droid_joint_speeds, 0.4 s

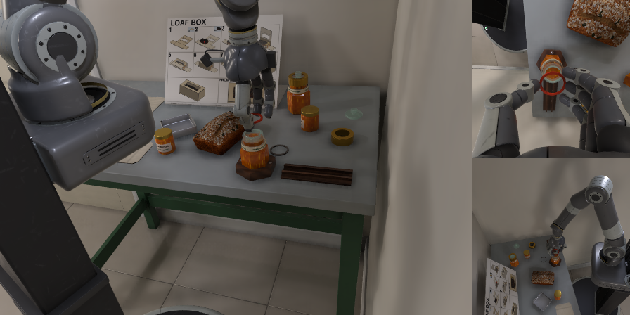R joints 7 20 -9 137 3 25 -51, 413 -90 161, 3 1 -100, 93 36 3, 46, tips 0 -33 175, 30 28 177, 0 36 178, -30 28 177. Torso joints 897. Base. Camera -179 -592 568, 60 58 -56, 63 -76 -11

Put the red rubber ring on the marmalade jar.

[-0.02, -0.01, 0.00, 0.02, 0.00, -0.02, 0.03, 0.79, 0.000, 0.000, 0.000, 0.000, 0.000, 0.000, 0.000, 0.000, 0.000, 0.000, 0.000, 0.000, 0.000, 0.000, 0.000, 0.000]
